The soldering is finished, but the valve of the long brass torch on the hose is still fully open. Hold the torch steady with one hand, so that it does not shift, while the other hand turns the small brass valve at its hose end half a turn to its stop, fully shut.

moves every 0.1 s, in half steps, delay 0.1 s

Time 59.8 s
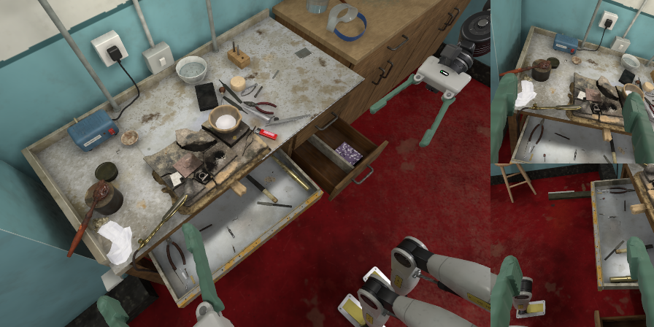C561 R589641348439555444431498573124e700628413 L465599266445542572575487565124e539581142

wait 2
R500498500 L500498500
Re496504504 Le500506502
hold
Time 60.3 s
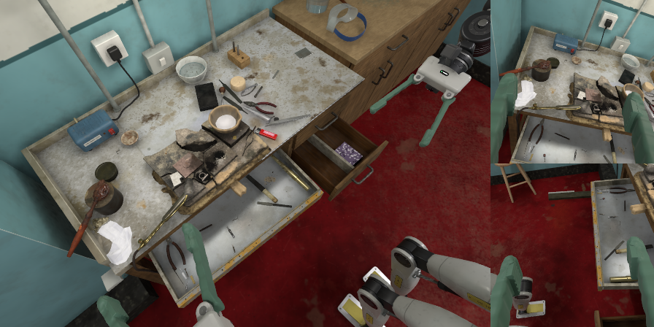C561 R589641348439555444431498573124e700628413 L465599266445542572575487565124e539581142

Re492508506 Le498514504
Re492510508 Le498518504
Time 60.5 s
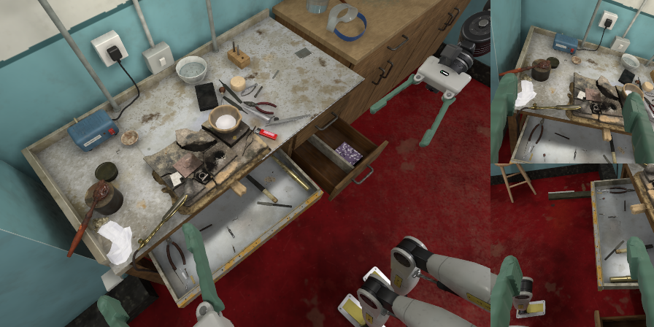C561 R589641348439555444431498573124e700629414 L465599266445542572575487564124e539581143

Re489512509 Le498520504
Re489512509 Le498518504
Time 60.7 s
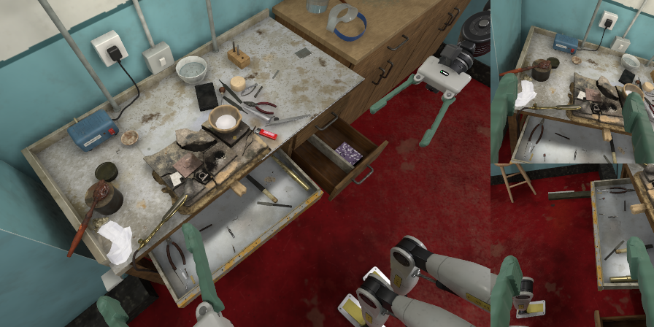C561 R589641348438555444431498573124e699630414 L465599265445542572575487565124e539583143

R500498500e487514509 L500498500e498520506
Re485514511 Le498522506
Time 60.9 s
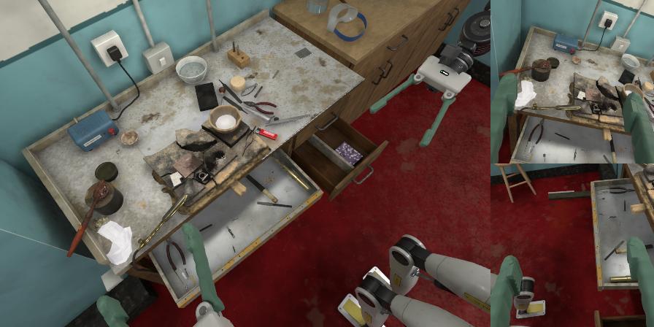C561 R589641348438555444431497573124e698631415 L465599266445542572575487565124e538585144

Re485514511 Le498524508
Re483516511 Le498524508
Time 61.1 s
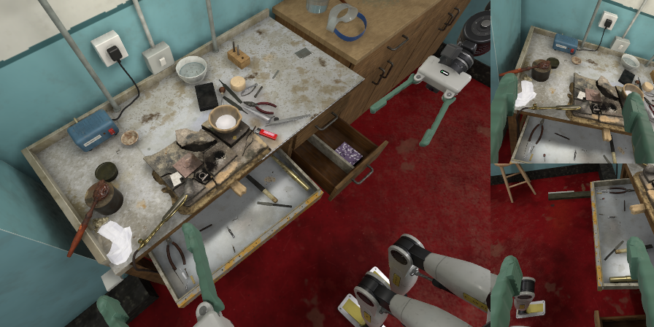C561 R589641348438555444431498573124e696634417 L465599265445542572575487565124e538589145

R500498500e483516511 Le498524508
Re483516511 Le498524508
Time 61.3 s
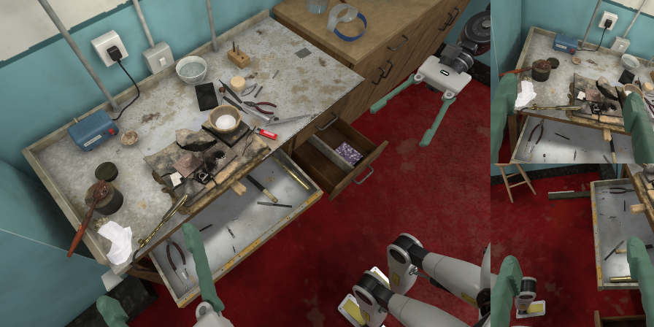C561 R589641348438555444431497573124e695635418 L465599266445542572575487565124e538590145

Re483514511 L500498500e500522508
Re483514511 Le500522508
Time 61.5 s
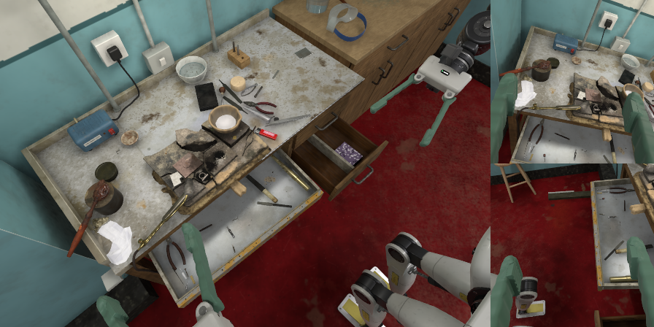C561 R589641348438555444432497573124e692637420 L465599266445542572575487565124e537594147

Re483514511 Le499522510
Re483514511 Le501522510
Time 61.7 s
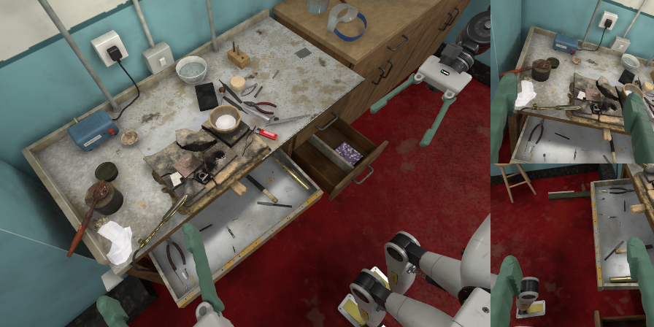C561 R589641348438555444431498573124e691638420 L465599265445542572575487565124e537595147

Re481514513 Le503522510
Re479516513 Le503522510
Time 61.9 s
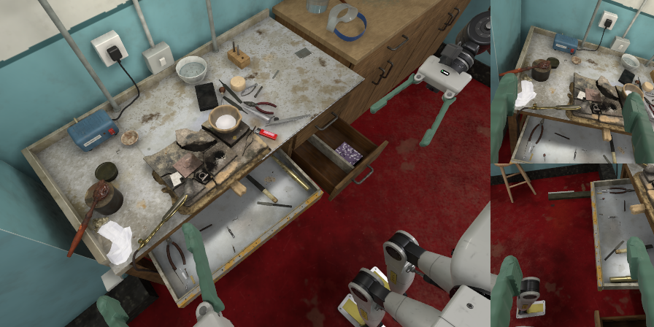C561 R589641348438555444431497573124e689640422 L465599265445542572575487565124e537598148

Re479516513 Le503520512
Re479514511 L500500500e505520512
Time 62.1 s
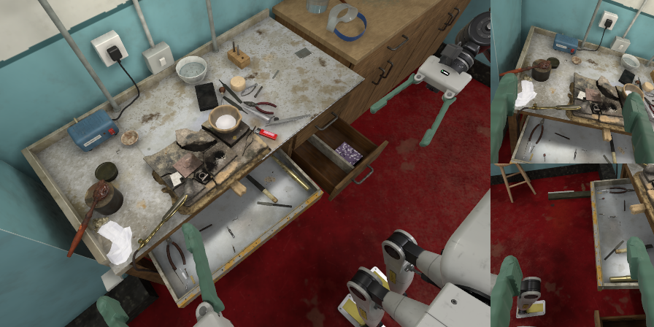C561 R589641348438555444431498573124e687641423 L465599265445542572575487565124e538600150

R500502500e481514511 Le507520512
Re483512509 Le505518510
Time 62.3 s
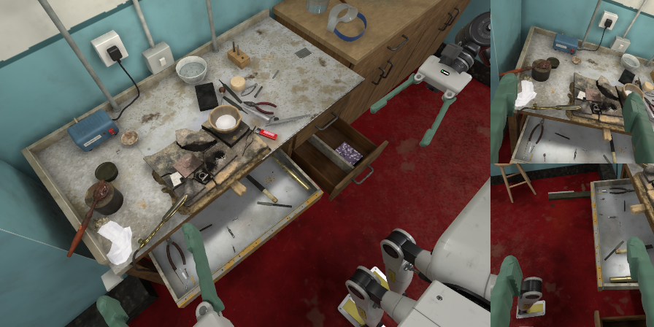C561 R589641348438555444431497573124e684644425 L465599265445542572575487565124e539603152

Re486510507 Le506514508
Re490508505 Le504512508
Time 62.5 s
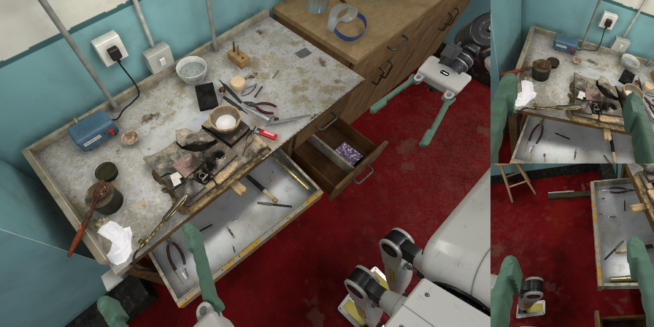C561 R589641348438555444431498573124e683644425 L465599265445542572575487565124e539604152

Re492508506 L500502500e502510506
R500502500 Le502508504
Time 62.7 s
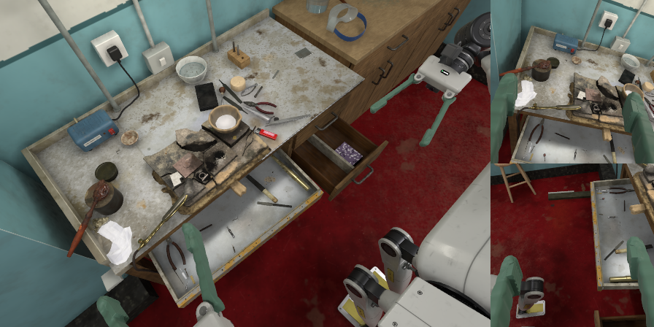C561 R589641348438555444431497573124e682645426 L465599265445542572575487565124e540605153

L498502502
hold
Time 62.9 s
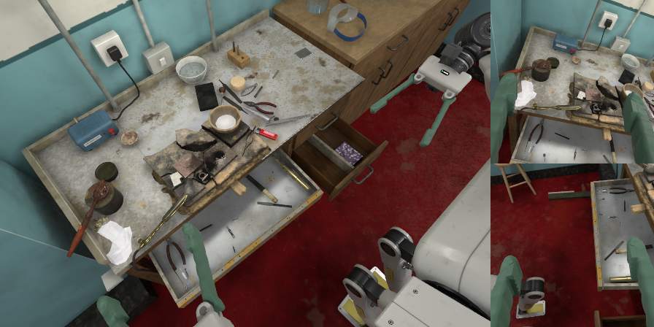C561 R589641348438555444431497573124e681645426 L465599265445542572575487565124e540606154

hold
hold
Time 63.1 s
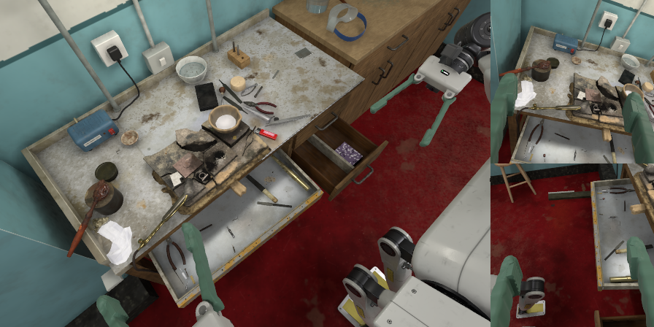C561 R589641348438555444431497573124e681646427 L465599266445542572575487565124e540606154

R476510499498502502460e502498502 L494516508498496498500
R450518495498506506460e490502501 L485530515496490496500
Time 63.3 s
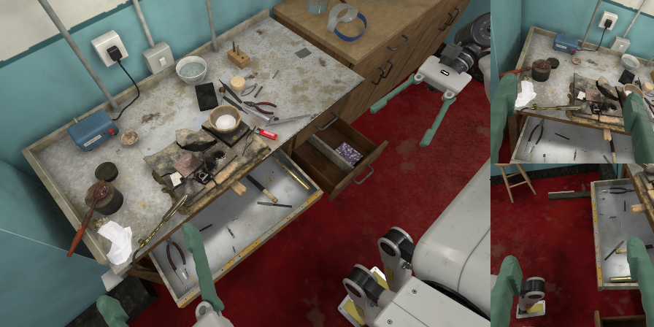C561 R589641348438555444432497573124e681646427 L465599266445542572575487565124e540606154

R426524494498510508460e462516498 L479542523492486494500
R412526493495512510460 L474550527490484493500
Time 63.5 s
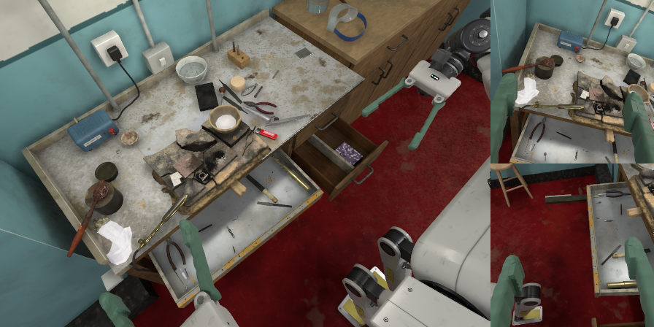C561 R582643348436553445434496575114e680646427 L463603268442544569572487569124e539605155

R404530493493512510470 L470558530490482493500
R400532492495512510500 L468564532490482491500
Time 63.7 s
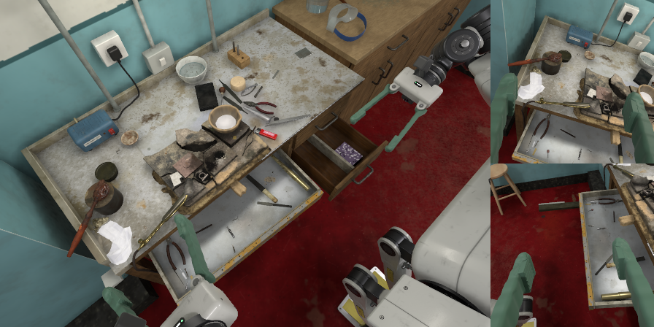C561 R570647346431549447437496578080e670651425 L459611272439550561565488575124e536597161

R398532492495514512500 L468564532490480491500
R400532490495514512500 L468564532490480491500
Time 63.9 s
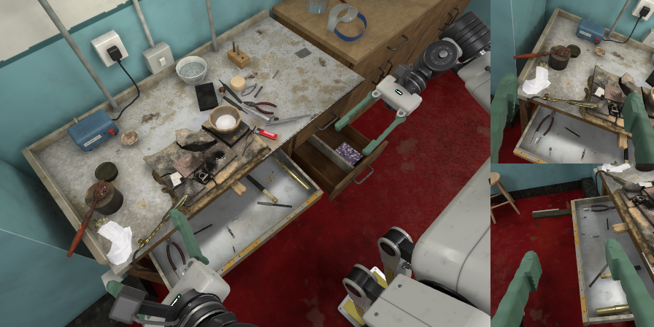C561 R561650346428547449440495580078e666652425 L456616274437553556561489579124e535594163

R400532492495514512500 L470562532490480491500
R400530492495514512500 L468562530490480491500
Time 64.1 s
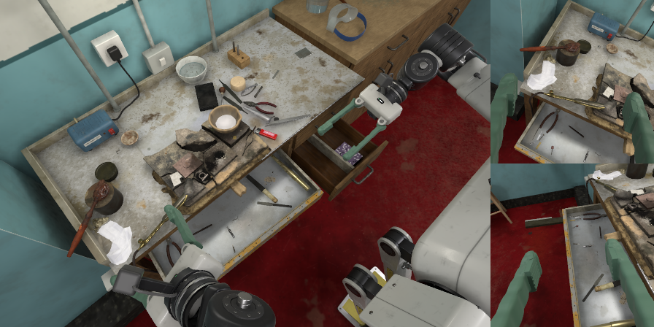C561 R550653345424543451444494583078e659657422 L453623278435558549554490584124e532588170

R400530490495514512500 L468564530490480491500
R400532490495514512500 L468564532490480491500e459462584
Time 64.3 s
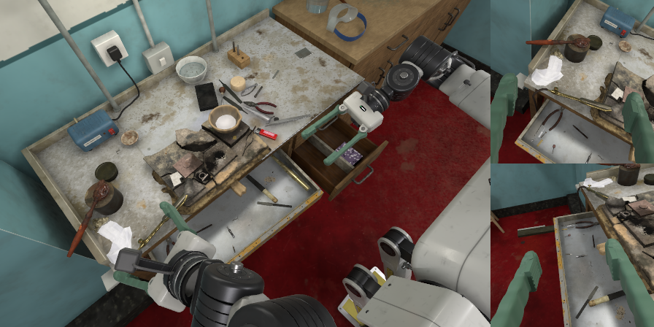C561 R539657344420539454448494585078e652662419 L449630281433562542547492588124e529581178

R400532492493514512500 L468562530490480491500e443484583
R400530492493514512500 L466564528490480491500e435500582
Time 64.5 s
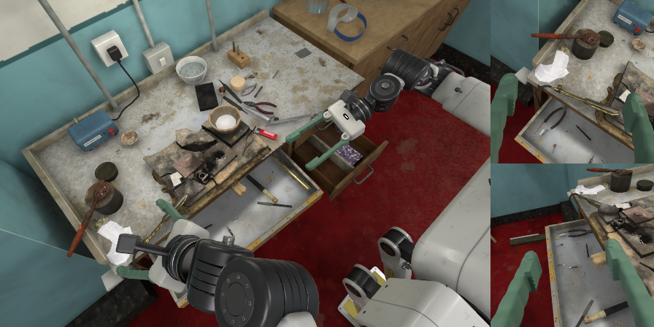C561 R529660343417535457452494587078e646668416 L446637285432565534539493592124e525577187

R400530490495514512500 L466564528490480491500e435506584
R400532490495514512500 L466564526488480491500e445504589
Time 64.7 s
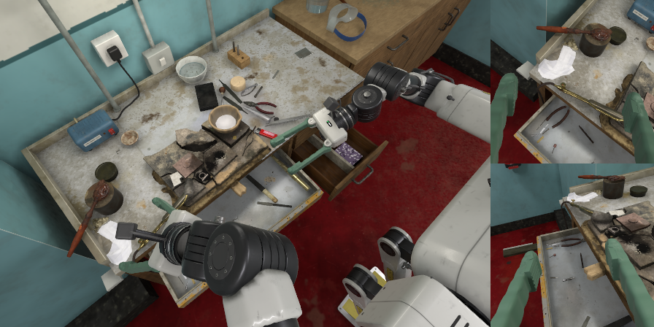C561 R518663342414531460456494590078e640673411 L442644288432569526532496595124e518576197

R400532490495514512500 L466564526488482491500e449508589
R400530490495514512500 L466564526490480491500e453514589
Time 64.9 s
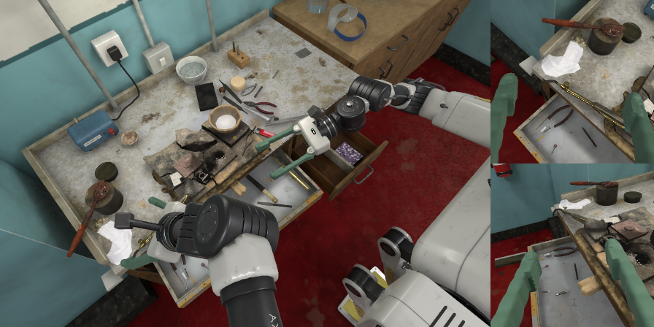C561 R507667340411527464461494592078e635678406 L438651291433572518525499597124e511577207

R400530490495514512500 L465566524490480491500e453522589
R401532488495514510500 L465564520490480493500e461524588
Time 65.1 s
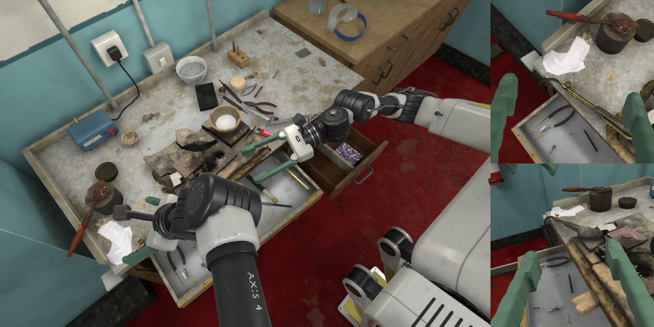C561 R496670339408523467465494593078e629682400 L435658294435575510517502599124e506578217

R403530488495514512500 L467560516490482493500e471520584
R405528489493514512500 L469556514490484493500
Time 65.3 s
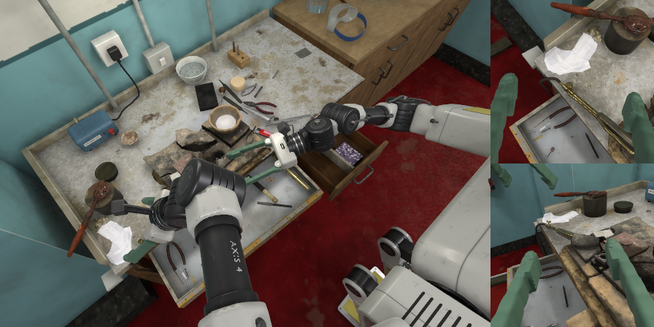C561 R485673338406520471469495595078e624685393 L431665296437577502510505599124e501581227

R414524489495514510500 L473546510492486494500
R428522490498512508500 L478538505494488496500
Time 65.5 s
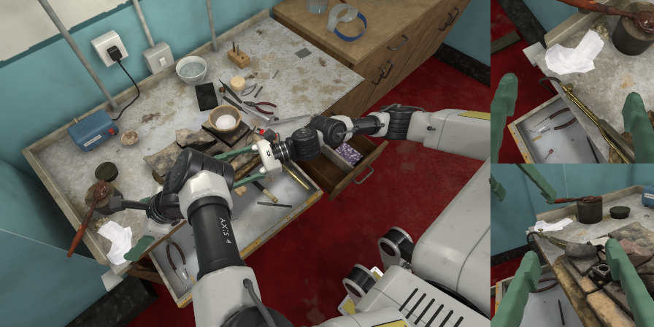C561 R473677337404515476475496597078e616686383 L427672297440580494503509600124e498584239

R444516493498508508500 L482530501496490498500
R460512494498506506500 L486524499498494498500
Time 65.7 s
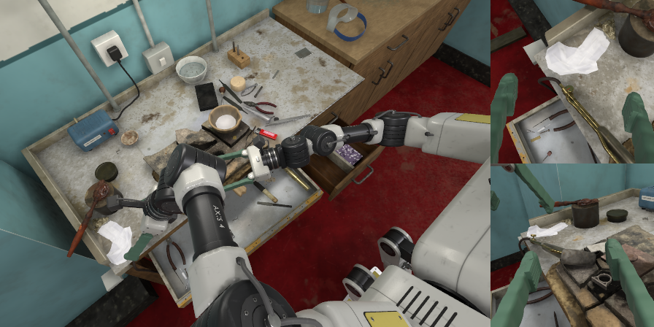C561 R468678336403513478477496597078e614686380 L425675298441580491500511599124e498585242

R478506497 L492512498498496498500
L496504498
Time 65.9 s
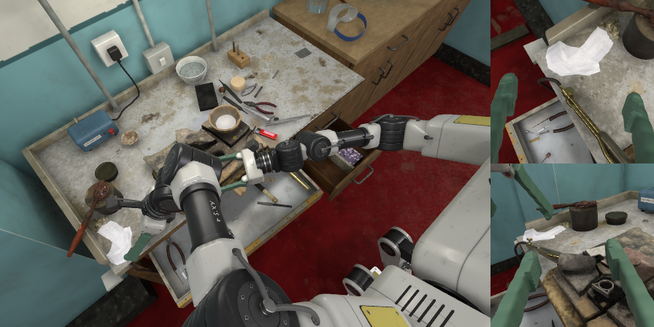C561 R464680335403511480479496598078e611686377 L424677297442581489497512599124e497586245

R500498500
R500500500
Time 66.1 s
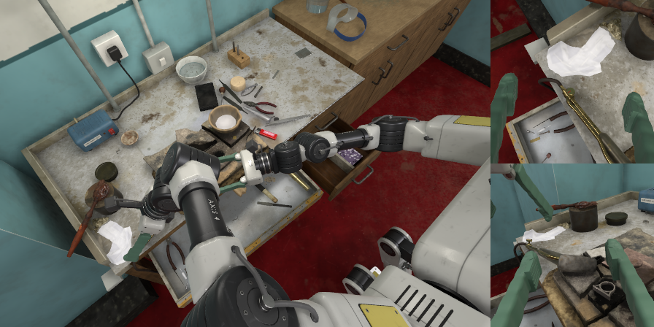C561 R464679335403511480479496598078e611686376 L423677297442581488497512599124e497587246

R498502500498500500490 L500502500500500500460
R490514499496500500500 L494514500500500500460e488518493
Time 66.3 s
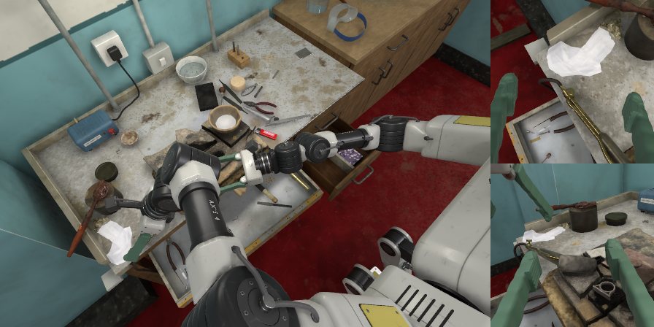C561 R464679335403511480480496598078e611686376 L423677297442581488497512599124e497587246

R480524499494500500500 L486526499500502500460e476532491
R470530496494500500500 L482536497500500500460e478532497
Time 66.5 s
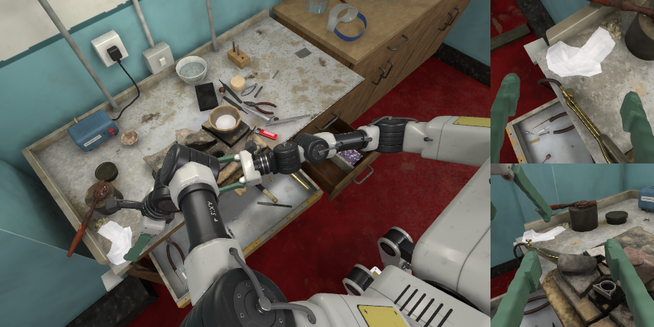C561 R462681335403510480480498598072e610687375 L423679297442581489497512599114e496588245

R468526494494500500500 L482534497500500500460
R474522497 L486530497500500500460
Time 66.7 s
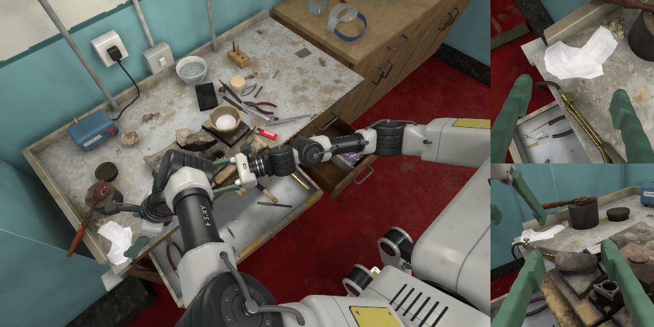C561 R459685335403510479479501598068e608687372 L421683297442581488497512599087e493592245

R478514499 L488522499500500502460
R482510497 L492518498500500502469
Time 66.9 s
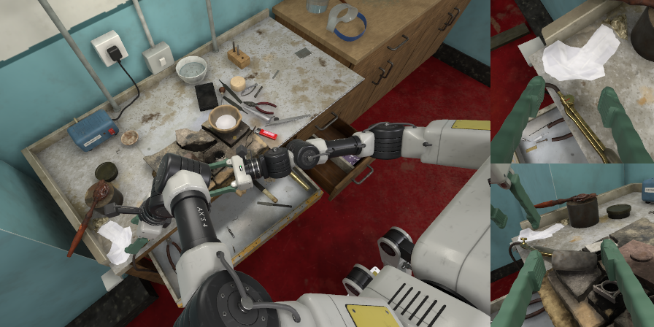C561 R456687334403510479479502598068e606686369 L419686297442581488497512599058e492594246

R486506497 L494514500e490516495
R492502498
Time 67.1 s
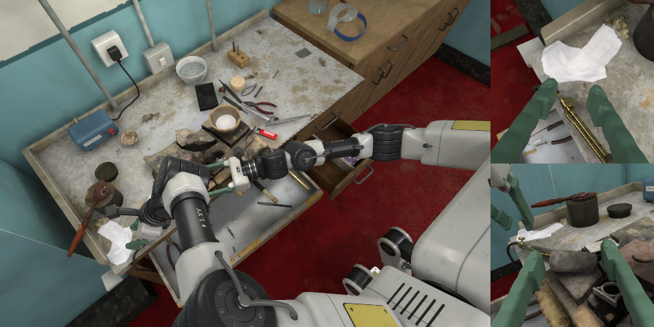C561 R454688334403510479479502598068e605685367 L418688296441580488497512599034e491595246

L498502500
hold
